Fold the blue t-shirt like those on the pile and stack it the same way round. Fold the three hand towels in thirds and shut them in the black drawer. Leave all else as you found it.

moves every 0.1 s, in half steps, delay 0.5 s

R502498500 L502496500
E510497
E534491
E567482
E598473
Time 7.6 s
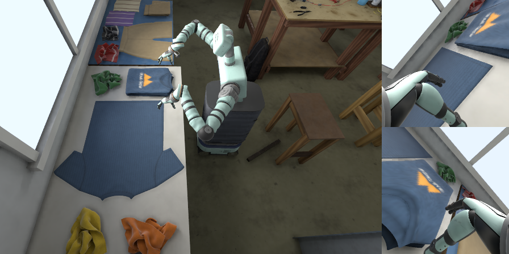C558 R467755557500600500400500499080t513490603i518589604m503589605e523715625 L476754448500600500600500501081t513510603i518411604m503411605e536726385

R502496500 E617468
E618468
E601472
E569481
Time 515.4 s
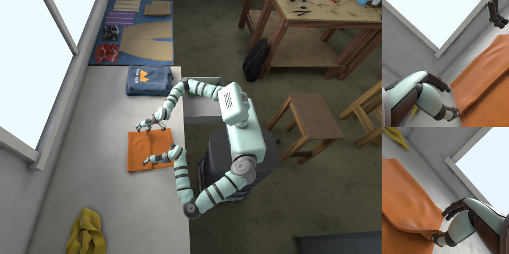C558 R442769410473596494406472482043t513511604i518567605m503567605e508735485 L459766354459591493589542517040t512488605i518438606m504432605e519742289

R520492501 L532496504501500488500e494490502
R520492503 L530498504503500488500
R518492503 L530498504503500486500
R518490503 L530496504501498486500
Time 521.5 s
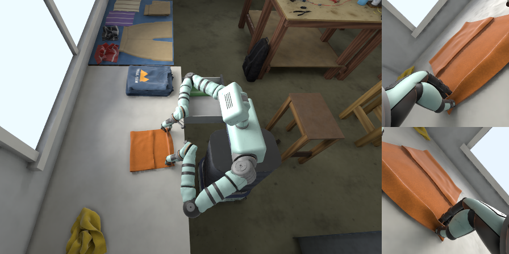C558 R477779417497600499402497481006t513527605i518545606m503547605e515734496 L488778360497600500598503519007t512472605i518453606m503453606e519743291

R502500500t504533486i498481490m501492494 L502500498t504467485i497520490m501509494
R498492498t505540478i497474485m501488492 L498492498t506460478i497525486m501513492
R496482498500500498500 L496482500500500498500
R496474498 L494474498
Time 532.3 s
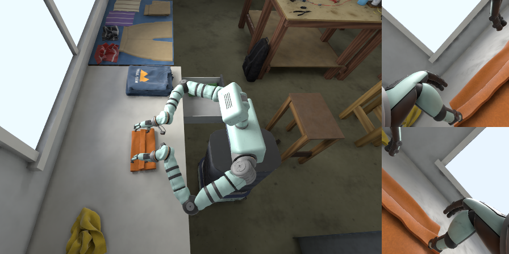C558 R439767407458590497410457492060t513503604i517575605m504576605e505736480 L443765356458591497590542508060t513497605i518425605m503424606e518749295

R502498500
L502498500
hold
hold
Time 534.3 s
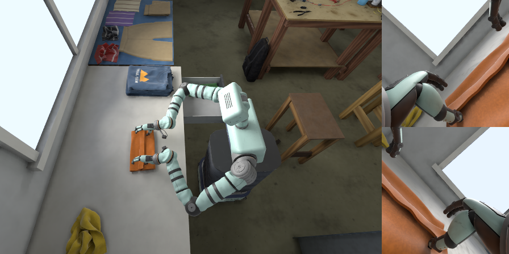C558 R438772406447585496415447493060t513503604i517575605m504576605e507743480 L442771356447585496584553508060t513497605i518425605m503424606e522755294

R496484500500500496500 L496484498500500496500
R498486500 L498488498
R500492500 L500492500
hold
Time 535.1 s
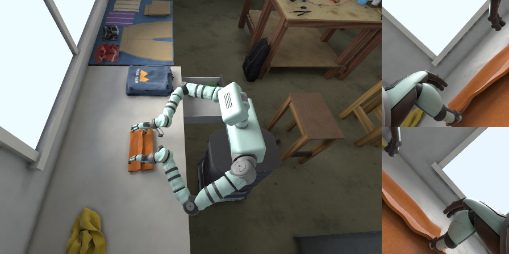C558 R433769406450587496414450493060t513503604i517575605m504576605e505739479 L438768355449586497586551507061t513498605i518425605m503424606e519750295

R490490499500500496500 L490492501498500494500
R486490497500500494500 L484490501499500492500
R484490497499500492500 L480490499501500492500
R482492499501500492500 L482492497501500492500
R480494499501500492500 L482492499501500492500
R480496497501500490500 L480494499501500490500
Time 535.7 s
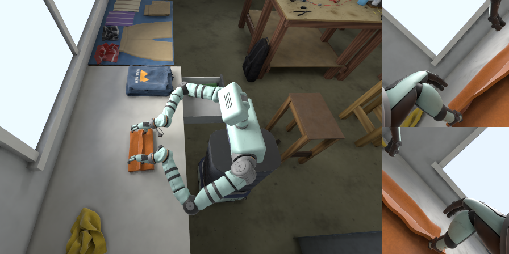C558 R433768406451587496413451493060t513503604i517575605m504576605e505739478 L437767355451587497587549507061t513498605i518425605m503424606e519750295

R480498499501500488500 L478496498501500488500
R478498498501500488500 L478500498501500488500
R478500498501500488500 L478502498501500490500
R478504498501500490500e490488475 L478504498501500490500
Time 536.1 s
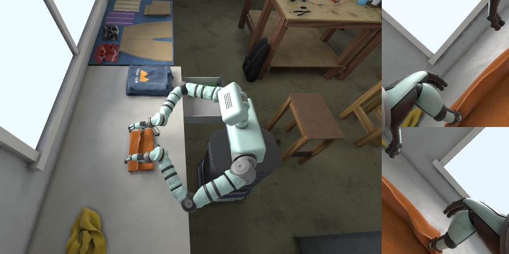C558 R429767406456590497410456493060t513503604i517575605m504576605e503736476 L433766355456590496590544507061t513498605i518425605m503424606e516747297

R478506498501500490500 L478504498503500488500
R478504498501500488500 L476504498501500488500
R478504498501500490500 L476504498501500490500
R478504498501500490500 L478502498501500490500
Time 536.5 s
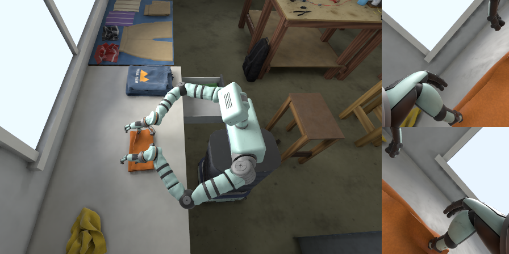C558 R424768405465593497407464492060t513503604i517575605m504576605e501734472 L428766355465593497593536507061t513498605i518425605m503424606e514744301

R480500499501500490500 L480500499501500490500
R488496499501500488500 L488496497501498488500
R496490502501500486500 L498490498501498486500
R502480500501500486500 L502482498501500486500e489474519
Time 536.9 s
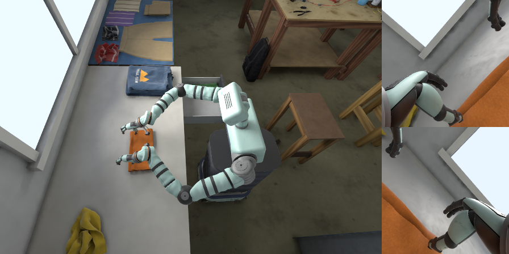C558 R419770405473596498404473492060t513503604i517575605m504576605e499732467 L422768354473596498596527508061t513498605i518425605m503424606e511741306

R504474500501500484500 L504476498501500484500
R504472500503500484500 L506472496501500484500
R506474498503500486500 L508472499501500488500
R506482498 L508482499501500492500
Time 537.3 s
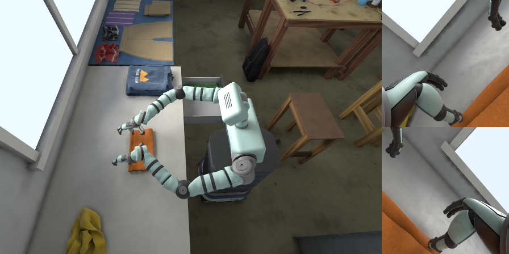C558 R414771405483599498402483492060t513503604i517575605m504576605e497730460 L418769354484599499598517508061t513498605i518425605m503424606e508737312

hold
L504496500500500500500
hold
R506496500 L506498498
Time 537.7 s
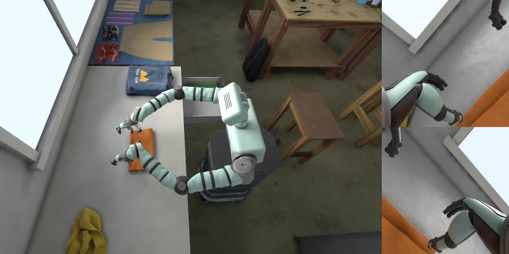C558 R414767405494600499401494492060t513503604i517575605m504576605e496727457 L418765354494600499599506508060t513498605i518425605m503424606e506733314

R518500503500500496500 L518502499500500496500
R530508506501500490500 L530510498501498492500
R534514507501498488500 L534516499503498488500
R532520506501498486500 L532520498503498486500
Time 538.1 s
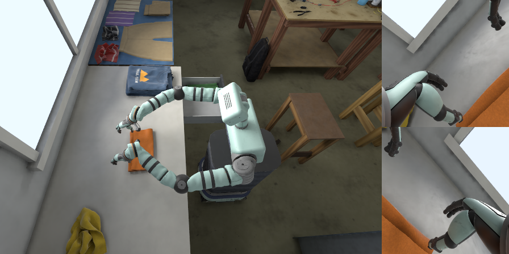C558 R415765405497600500400497492060t513503604i517575605m504576605e496725456 L419764354497600500600503508060t513498605i518425605m503424606e506731315

R524526504501498488500 L526526498501498488500
R520532501501500492500 L520530498501500492500
R516534499500500494500 L516532499500500494500
R510530501e501512492 L512530501500500496500
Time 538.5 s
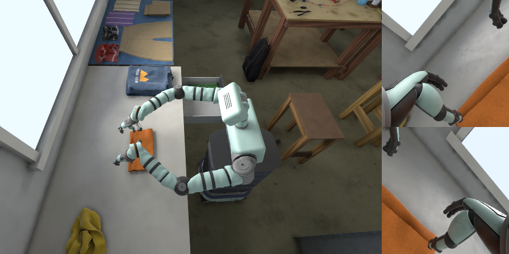C558 R420767405503600500400503491060t513503604i517575605m504576605e497726459 L424766353503600501600497509060t513498605i518425605m503424606e507733312

R506518500500500498500 L506516500
hold
L504498500
R504496500
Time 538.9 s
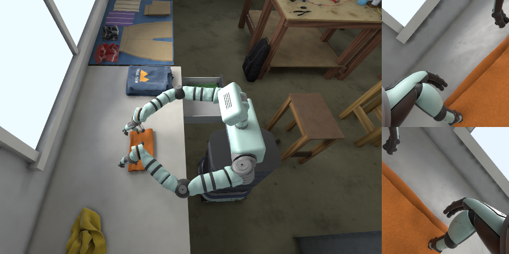C558 R424773406509600501401509491060t513503604i517575605m504576605e497728460 L428772353509600501599491510060t513498605i518425605m503424606e508736311

hold
hold
R504500500 L504500500
R504502500 L504502500
R504504500 L504504500
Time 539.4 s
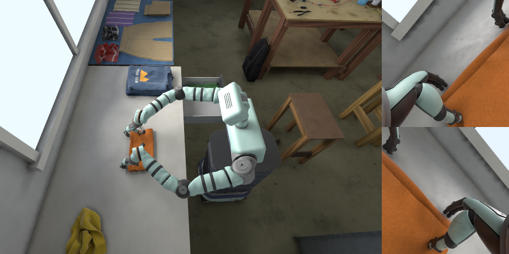C558 R425777406511599501401511491060t513503604i517575605m504576605e497730460 L429776353510599501599490510060t513498605i518425605m503424606e508738311

R504504500 L504504498
R504504500 L504504498t500499500
R502504500 L502504500
L502502500
hold
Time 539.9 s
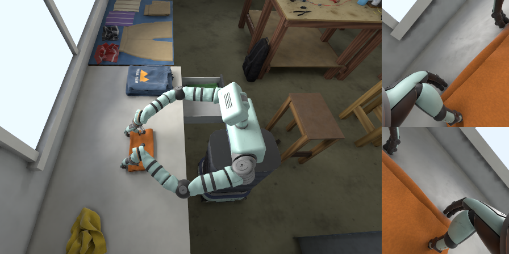C558 R425778406511599501401511491060t513503604i517575605m504576605e497730460 L429777353510599501599490510060t512497605i518425605m503424606e509738311

R502504500 L502504500
Ri500501500
R504504500 Lt501500500
Rt501500500
